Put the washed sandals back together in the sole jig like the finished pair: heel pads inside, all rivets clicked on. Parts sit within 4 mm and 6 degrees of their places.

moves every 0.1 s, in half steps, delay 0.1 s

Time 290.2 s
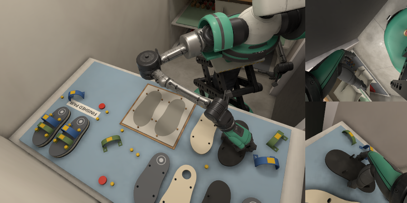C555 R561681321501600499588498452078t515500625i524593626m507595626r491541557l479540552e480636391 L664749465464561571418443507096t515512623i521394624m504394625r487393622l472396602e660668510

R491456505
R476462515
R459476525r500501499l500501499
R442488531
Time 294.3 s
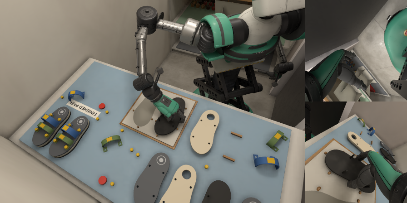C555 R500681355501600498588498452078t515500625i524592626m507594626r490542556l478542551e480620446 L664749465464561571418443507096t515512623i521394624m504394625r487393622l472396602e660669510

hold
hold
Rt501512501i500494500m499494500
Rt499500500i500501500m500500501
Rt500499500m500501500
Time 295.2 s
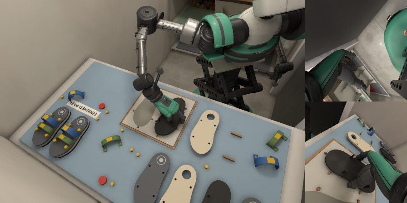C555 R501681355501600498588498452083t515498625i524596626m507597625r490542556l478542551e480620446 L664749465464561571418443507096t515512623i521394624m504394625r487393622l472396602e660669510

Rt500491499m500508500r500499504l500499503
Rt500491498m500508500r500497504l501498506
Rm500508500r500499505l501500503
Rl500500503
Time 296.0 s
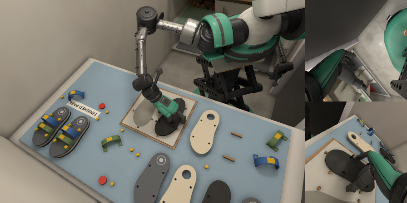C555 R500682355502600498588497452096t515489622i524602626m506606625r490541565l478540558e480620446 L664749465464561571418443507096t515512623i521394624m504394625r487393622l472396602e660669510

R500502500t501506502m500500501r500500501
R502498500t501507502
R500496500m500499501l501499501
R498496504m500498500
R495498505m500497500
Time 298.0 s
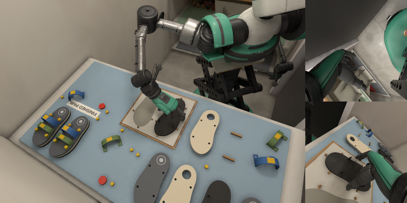C555 R500674355502600498588498452095t515492624i524602626m506602625r490540566l479539560e480619447 L664749465464561571418443507096t515512623i521394624m504394625r487393622l472396602e660669510

R512460467
R520474450498500502500
R524490432
R526498420498502502500
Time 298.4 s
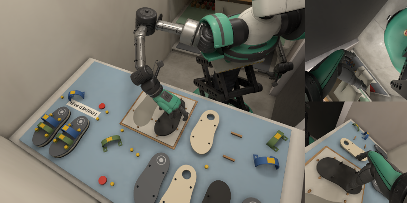C555 R503666347501600498588498452095t515492624i524602626m506602626r490540566l479539560e477619438 L664749465464561571418443507096t515512623i521394624m504394625r487393622l472396602e660669510

R526500417498502502500
R526496418496500503500
R524492420
R524492418496500502500
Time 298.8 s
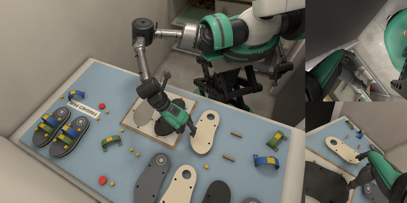C555 R508666330500600496588499452095t515492624i524602626m506602626r490540566l479539560e475623420 L664749465464561571418443507096t515512623i521394624m504394625r487393622l472396602e660669510

R524496418496500503500
R526498417496500503500
R526498415
R526500415496500503500
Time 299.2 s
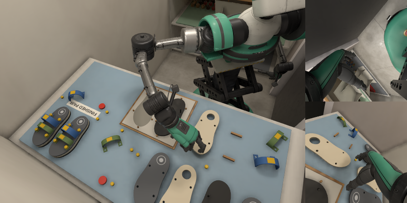C555 R514665312498600495588499452095t515492624i524602626m506602626r490540566l479539560e477630402 L664749465464561571418443507096t515512623i521394624m504394625r487393622l472396602e660669510

R526500417
R528500419496502503500e534524421
R528498419496502503500e539516424
R528494419494500503500e547514423
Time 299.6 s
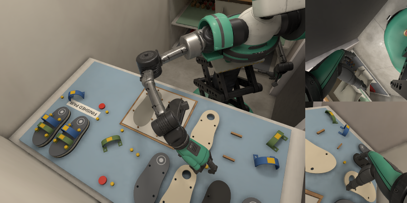C555 R519665294497600493587500451095t515492624i524602626m506602626r490540566l479539560e484636384 L664749465464561571418443507096t515512623i521394624m504394625r487393622l472396602e660669510

R526498418496500503500
R522500418496500503500
R521508422496500503500
R523512426496500503500
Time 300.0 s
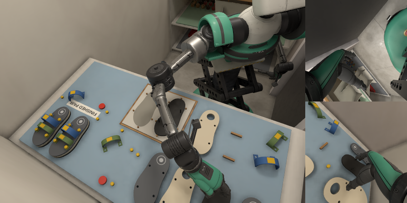C555 R525665277495599491588500452095t515492624i524602626m506602626r490540566l479539560e497638368 L664749465464561571418443507096t515512623i521394624m504394625r487393622l472396602e660668510

R518518438
R510524449
R505524462
R503518474
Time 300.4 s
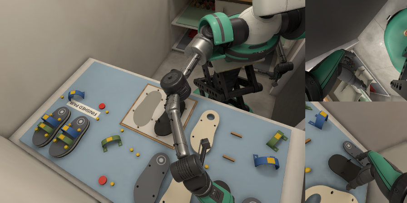C555 R528670264495599490587500452095t515492624i524602626m506602626r490540566l479539560e509637359 L664749465464561571418443507096t515512623i521394624m504394625r487393622l472396602e660668510

R501510488
R500502496498500502500
hold
hold
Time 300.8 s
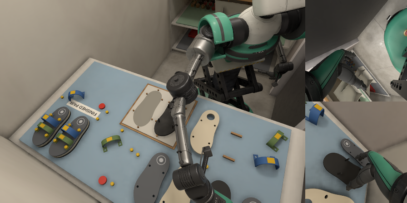C555 R529672262494599489587500452095t515492624i524602626m506602626r490540566l479539560e511637357 L664749465464561571418443507096t515512623i521394624m504394625r487393622l472396602e660668510

R500506500
R500514498
R498522496
R500530498
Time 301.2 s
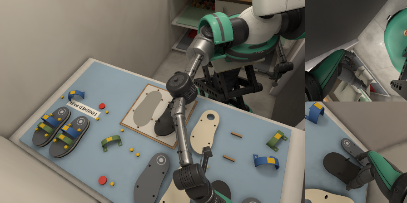C555 R529674262494599489587500451095t515492624i524602626m506602626r490540566l479539560e512638357 L664749465464561571418443507096t515512623i521394624m504394625r487393622l472396602e660668510

R500532500
R498530500
R498524500
R500516500
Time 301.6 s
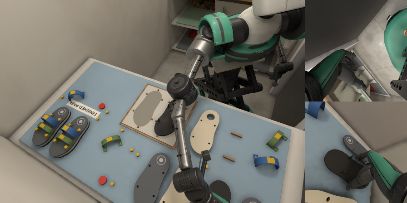C555 R528681261494599489587500451095t515492624i524602626m506602626r490540566l479539560e512641358 L664749465464561571418443507096t515512623i521394624m504394625r487393622l472396602e660668510

hold
R500502500
hold
hold
Rt500505500i500497500m500496500
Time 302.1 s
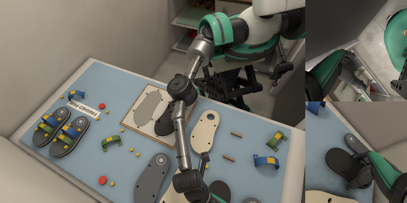C555 R528682261494599489587500451095t515492624i524602626m506602626r490540566l479539560e512642358 L664749465464561571418443507096t515512623i521394624m504394625r487393622l472396602e660668510

hold
Rt500504500i500497500m500496500
Rt500499500i500497500m500496500
Ri500497500m500496500
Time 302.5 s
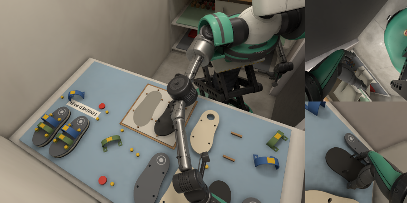C555 R528682261494599489587500452086t515496624i524597626m506597626r490540566l479539560e512642358 L664749465464561571418443507096t515512623i521394624m504394625r487393622l472396602e660668510

Ri500497500m500496500
Ri500497500m500495500
hold
Ri500497500m500501500
hold
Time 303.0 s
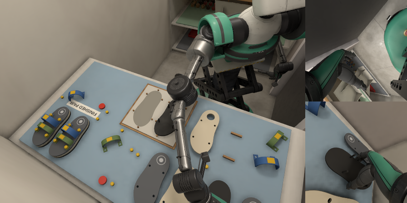C555 R528682261494599489587500452084t515494624i524592626m506594626r490540566l479539560e512642358 L664749465464561571418443507096t515512623i521394624m504394625r487393622l472396602e660668510

Ri500497500
Rt500504501i500501500m500498500
Rt500513502i500497500m500493499r500500498l500500498
Rt500522502i499492500m500489499r500500497
Rt500522501i499489500m500489499l501500497
R500494500t500522501m500489499r500500497
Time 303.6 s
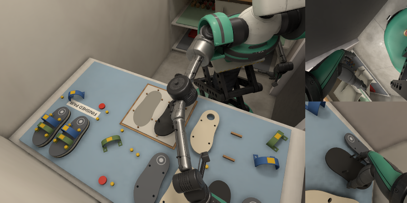C555 R528682261494599489587500451080t515498625i523592626m506593625r490540564l479539558e512642358 L664749465464561571418443507096t515512623i521394624m504394625r487393622l472396602e660668510

R500486500i500489501m500488499r500500497l501500497
R500476504t501521501
R501466508r500500497l500500498
R496456516l500500498e476484511
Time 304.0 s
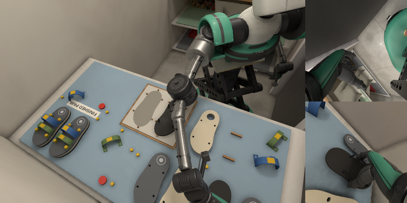C555 R528679262494599489587500451079t515498625i524592626m506592625r490540561l480539555e511640358 L664749465464561571418443507096t515512623i521394624m504394625r487393622l472396602e660668510

R491450525
R483456538r500501498l500501498
R475466553
R466480566
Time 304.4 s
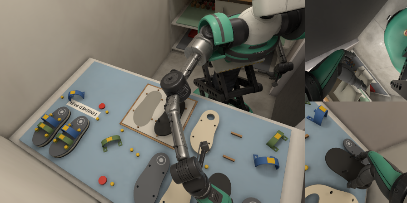C555 R526669268493599489587500451079t515498625i524592626m507592625r490541558l479540552e501639365 L664749465464561571418443507096t515512623i521394624m504394625r487393622l472396602e660668510

R461490574r499501499l500501499
R458498580
R456504585
R455504587r500501499l500501499
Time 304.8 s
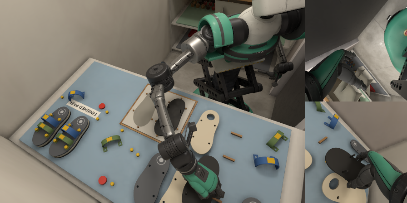C555 R518668284493599489587500451079t515498625i524592626m507592625r490542557l478541551e486638381 L664749465464561571418443507096t515512623i521394624m504394625r487393622l472396602e660668510

R458502586
R458500582
R458500582
R458502584e475458588
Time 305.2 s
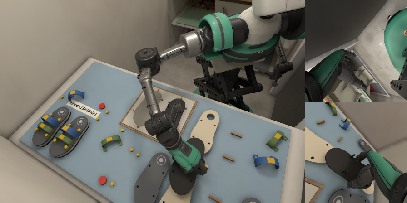C555 R509668302493599489587500451079t515498625i524592626m507592625r490542556l478542551e477630400 L664749465464561571418443507096t515512623i521394624m504394625r487393622l472396602e660668510

R460502584
R458500582
R456500579
R455500577
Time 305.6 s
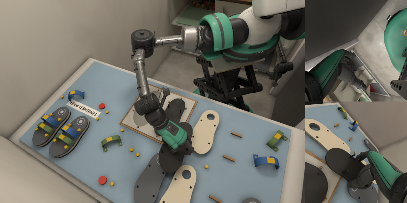C555 R500669320493599489587500451079t515498625i524592626m507592625r490542556l478542551e475622419 L664749465464561571418443507096t515512623i521394624m504394625r487393622l472396602e660668510

R453498577
R452494579
R456494579
R458496582
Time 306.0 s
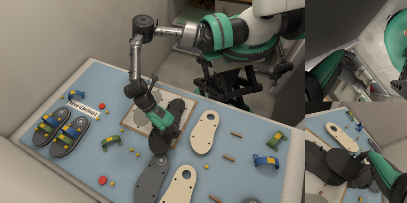C555 R490668336494599489587500451079t515498625i524592626m507592625r490542556l478542551e477618435 L664749465464561571418443507096t515512623i521394624m504394625r487393622l472396602e660668510

R456496581
R458498582
R460498582
R462498578
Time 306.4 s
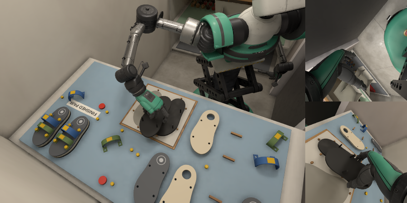C555 R481668354494599489587500451079t515498625i524592626m507592625r490542556l478542551e482617450 L664749465464561571418443507096t515512623i521394624m504394625r487393622l472396602e660668510

R463500572
R467510558
R477522540
R487534523502498502500
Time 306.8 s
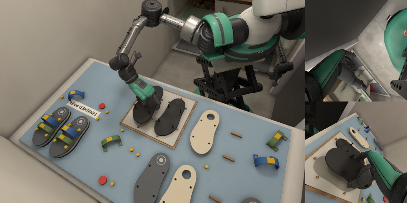C555 R474669368494599489587500451079t515498625i524592626m507592625r490542556l478542551e486619459 L664749465464561571418443507096t515512623i521394624m504394625r487393622l472396602e660668510

R495542509
R500538504
R500530500t502520501i499489500r500501500
R500518500
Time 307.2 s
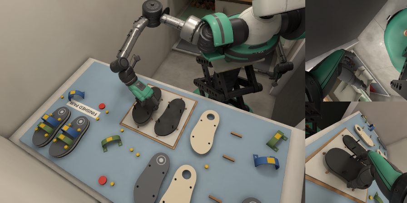C555 R473677370493599489588501452079t515498625i524592626m507592625r490542556l478542551e486620459 L664749465464561571418443507096t515512623i521394624m504394625r487393622l472396602e660668510

hold
R502500500
hold
hold
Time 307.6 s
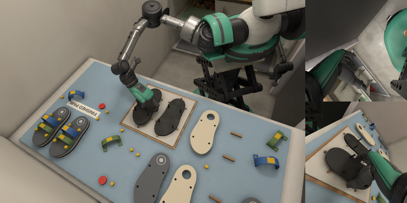C555 R473679370493599489588501452079t517497625i524591626m506592625r490543556l478542551e486620459 L664749465464561571418443507096t515512623i521394624m504394625r487393622l472396602e660668510

R500502500
R500504498t499521501
R500506498
R500508500
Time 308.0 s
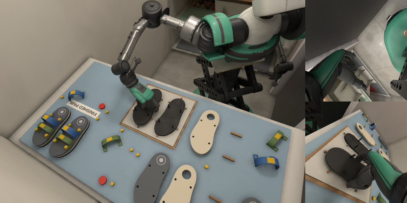C555 R473680370493599489588501452079t516498625i524591626m506592625r490543556l478542551e485621459 L664749465464561571418443507096t515512623i521394624m504394625r487393622l472396602e660668510

R500506500500500498500
R500504500
hold
hold
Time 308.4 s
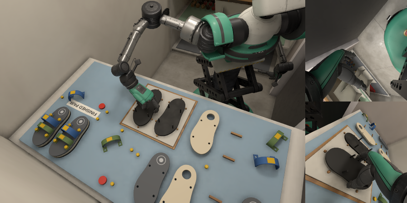C555 R473681370494599489588500452079t516497625i523591626m506592625r490543556l478542551e485621459 L664749465464561571418443507096t515512623i521394624m504394625r487393622l472396602e660668510

R498500500
R498498502
hold
hold
hold
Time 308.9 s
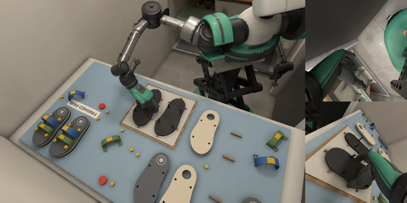C555 R473681370494599489588500452079t516498625i523591626m506592625r490543556l478542551e485621459 L664749465464561571418443507096t515512623i521394624m504394625r487393622l472396602e660668510

R500498502
hold
R502498502
hold
R500498500
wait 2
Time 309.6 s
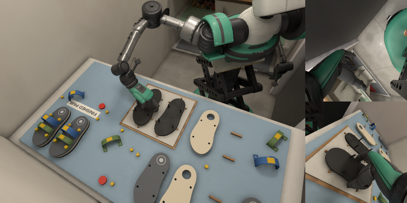C555 R473681370494599489588500452079t516498625i523591626m506592625r490543556l478542551e485621459 L664749465464561571418443507096t515512623i521394624m504394625r487393622l472396602e660668510

hold
Rt500510501i500495500m500495500
Rt499500500i500499500m500499500
Rt500499500i500501500m500501500
Rt500499500i500502500m500502500
Rt500499500i500503500m500502500
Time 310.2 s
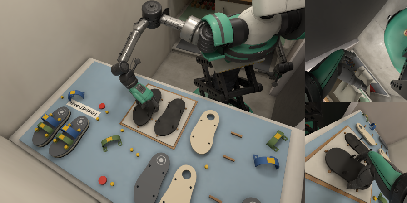C555 R473681370494599489588500452083t515495624i524592625m506593625r490543556l478542551e485621459 L664749465464561571418443507096t515512623i521394624m504394625r487393622l472396602e660668510

Rt500498500i500503500m500503500
Rt500496500i500506501m500509500r500498503l500499503
Ri500506500m500508500r500497504
Rt500499500i500505500r500498506l501498506
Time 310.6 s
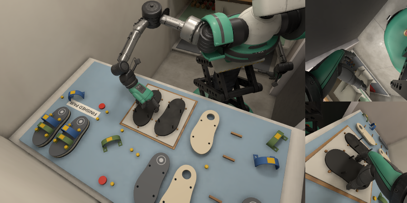C555 R473681370494599489588500452092t515492624i524599626m507600625r490542558l478541552e485621459 L664749465464561571418443507096t515512623i521394624m504394625r487393622l472396602e660668510

Rr500500504l500499503
Rr500500503
Rr500500502l500500502
Rr500500502
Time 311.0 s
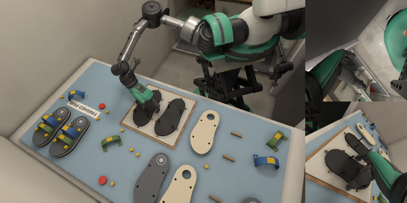C555 R473681370494599489588500452096t515491624i524602626m507602625r490540564l478540557e485621459 L664749465464561571418443507096t515512623i521394624m504394625r487393622l472396602e660668510

Rr500500502
Rr500500502l500500502
R500492500
R500480500l501499501
R502464500
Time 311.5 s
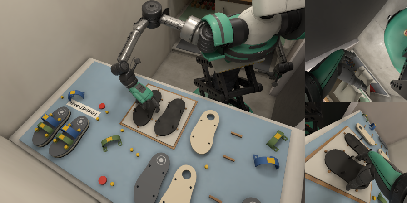C555 R473679370494599489588500452095t515492624i524602626m507602625r490540566l478539559e486621459 L664749465464561571418443507096t515512623i521394624m504394625r487393622l472396602e660668510

R502448500
R511446493
R526456485
R545472473502500498500e493510491
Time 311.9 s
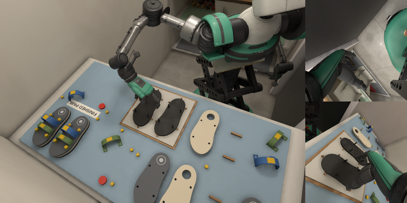C555 R476668369494599489588500452095t515492624i524602626m507602625r490540566l479539559e486618459 L664749465464561571418443507096t515512623i521394624m504394625r487393622l472396602e660668510

R561486465504500498500e488514484
R567494460504500497500
R570498456
R572498454502500496500
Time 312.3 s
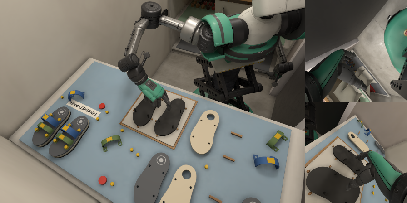C555 R489667361495600492588501452095t515492624i524602626m507602625r490540566l479539559e483619455 L664749465464561571418443507096t515512623i521394624m504394625r487393622l472396602e660668510

R574496456504500497500
R573498458
R573498458502500498500
R576498457504502497500
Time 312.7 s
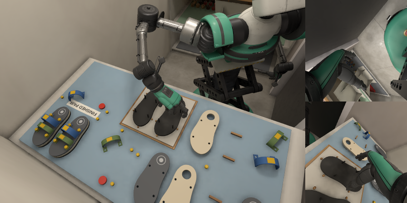C555 R505666352497600495588501452095t515492624i524602626m507602625r490540566l479539559e480618445 L664749465464561571418443507096t515512623i521394624m504394625r487393622l472396602e660668510

R576500457
R574502456502500498500
R572500456502500496500
R567504458502500496500
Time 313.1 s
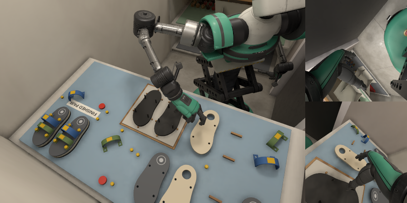C555 R521666342499600499587501452095t515492624i524602626m507602625r490540566l479539559e476618432 L664749465464561571418443507096t515512623i521394624m504394625r487393622l472396602e660668510

R561514461502500498500e493504437
R550528470
R536538482
R521544490
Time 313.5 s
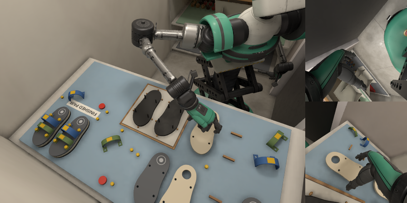C555 R532672336499600500587501452095t515492624i524602626m507602625r490540566l479539559e475620421 L664749465464561571418443507096t515512623i521394624m504394625r487393622l472396602e660669510

R511546493
R505540495
R502530498
R500518500
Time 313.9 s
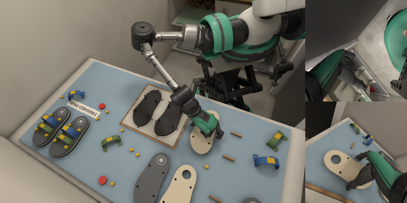C555 R534680334499600500587500452095t515492624i524602626m507602625r490540566l479539559e475621418 L664749465464561571418443507096t515512623i521394624m504394625r487393622l472396602e660669510

R500508500500500500500
hold
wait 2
Rt500505500i500496500m500495500
hold
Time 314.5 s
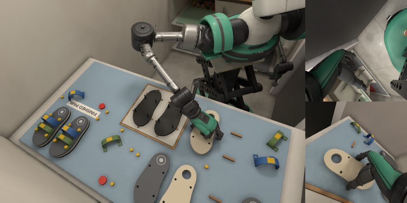C555 R534681334499600500587500452095t515492624i524602626m507602625r490540566l479539559e475621418 L664749465464561571418443507096t515512623i521394624m504394625r487393622l472396602e660669510

Rt500505500i500496500m500495500
Rt500504500i500497500m500495500
Rt499500500i500496500m500499500
hold
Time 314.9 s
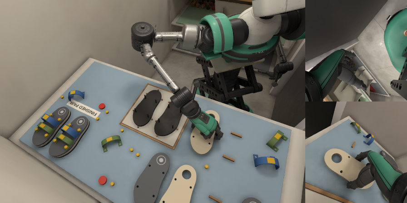C555 R534681334499600500587500452085t515497624i524595626m506597625r490540566l479539559e475621418 L664749465464561571418443507096t515512623i521394624m504394625r487393622l472396602e660669510

Rt500505501i500501500m500498500
Rt501516501i500497500m500494500r500500498l500501499
Rt501524501i499492501m500490500r500500497l500500497
Rt501524500i499489501m500487499
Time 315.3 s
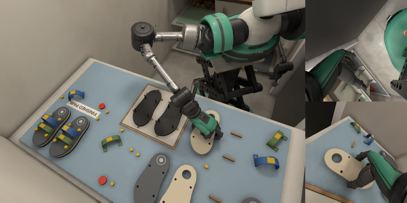C555 R534681334499600500587500452082t515500625i524596625m507597625r490540564l479539558e475621418 L664749465464561571418443507096t515512623i521394624m504394625r487393622l472396602e660669510

Ri499488501m500486499r500500497l501500497
R500494500r500500497
R500484500l501501498
R498470502r500500497l500500498
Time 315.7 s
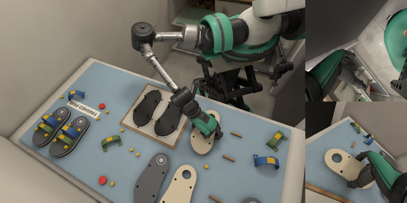C555 R534680334499600500587500452081t515499625i523595625m507596625r490540561l479539555e475621418 L664749465464561571418443507096t515512623i521394624m504394625r487393622l472396602e660669510

R496458503
R489450509r500501497l500500498
R478452514
R463462522
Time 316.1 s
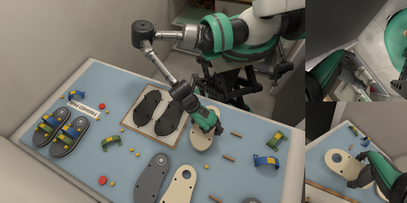C555 R531670336499600499587500451081t516499625i523595625m507596625r490541558l479540552e475619422 L664749465464561571418443507096t515512623i521394624m504394625r487393622l472396602e660669510

R448478530m499487500r499501498l500501499
R435492537
R425500541
R422500545m500487500r500502499l500501499
